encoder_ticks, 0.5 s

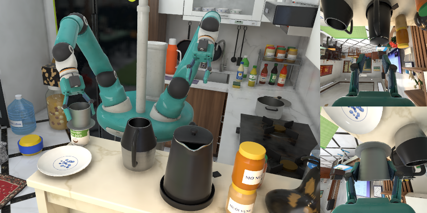R joints -17 25 92 6 38 -43, 577 -31 1124, 39 48 -79, -78 63 0, 67. L joints 5 -26 116 -13 38 -11, 410 326 1260, 77 -2 -64, 4 100 2, 46. Torso joints 565. Camera 1282 436 1531, -88 -24 -41, -28 96 5
1858,2334,3090,2114,2486,1564,67,2100,1754,3368,1900,2485,1925,46,565

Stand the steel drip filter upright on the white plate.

1953,2371,3076,2198,2490,1388,57,2162,1757,3541,1987,2079,1857,46,565
